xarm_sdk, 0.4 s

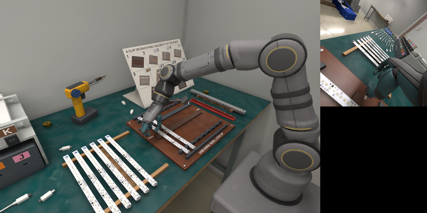R 425 212 43, -5 -1 -100, 0 100 -1, 11, tips 15 23 91, 14 55 91, 5 37 60. Base. Camera 61 520 450, 62 -59 -52, -68 -74 2
arm.set_servo_cartesian([425.2, 212.2, 43.1, -179.7, -3.0, -179.8])
arm.set_gripper_position(113)
arm.move_thumb(14.5, 22.9, 90.7)
arm.move_index(14.5, 55.5, 91.2)
arm.move_middle(5.4, 37.1, 60.5)
base.move(0.0, 0.0, 0.0)

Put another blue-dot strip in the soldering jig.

arm.set_servo_cartesian([417.4, 311.2, 37.1, -180.0, -0.4, -179.4])
arm.set_gripper_position(107)
arm.move_index(14.8, 54.8, 91.3)
arm.move_middle(5.4, 36.6, 62.1)
base.move(0.0, -0.1, 0.0)
